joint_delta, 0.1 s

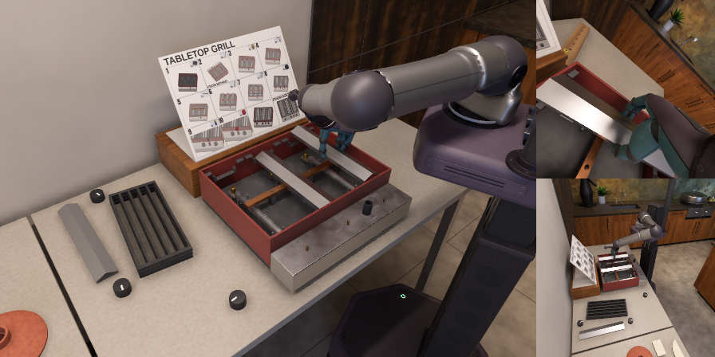R joints -61 87 -61 112 56 50 84, 391 -44 130, 0 1 -100, -37 -93 -1, 54, tips 14 11 124, 24 80 125, 6 80 126, -10 43 56, -22 42 51. Torso joints 869. Base. Camera 57 907 833, 39 -67 -64, -86 -51 1

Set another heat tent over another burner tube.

R500503503498501499502485t500512499i499494500m500494499r500500500l501500500 B500500500
